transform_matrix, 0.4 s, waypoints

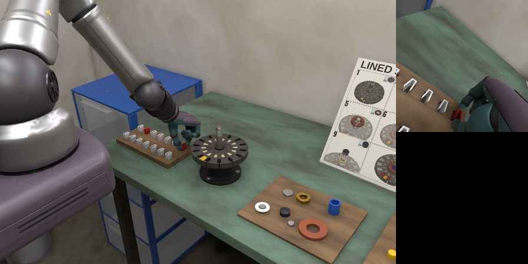R 524 137 33, 0 0 -100, 100 -3 0, 6, tips 15 33 125, 15 63 126, 6 43 75, -10 40 66, -22 39 60. Base. Camera -128 -538 592, 64 60 -48, 66 -75 -6
matrix: 0.031 1.000 -0.001 0.524 1.000 -0.031 0.002 0.137 0.002 -0.001 -1.000 0.033; gripper: 0.006; thumb: 0.015 0.033 0.125; index: 0.015 0.063 0.126; middle: 0.006 0.043 0.075; ring: -0.010 0.040 0.066; little: -0.022 0.039 0.060
base: 0.000 0.000 0.000

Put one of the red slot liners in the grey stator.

matrix: 0.045 0.999 -0.012 0.522 0.999 -0.045 -0.001 0.130 -0.001 -0.012 -1.000 0.075; gripper: 0.000; thumb: 0.017 0.048 0.120; index: 0.017 0.049 0.122; middle: 0.006 0.043 0.072; ring: -0.010 0.040 0.063; little: -0.021 0.039 0.057
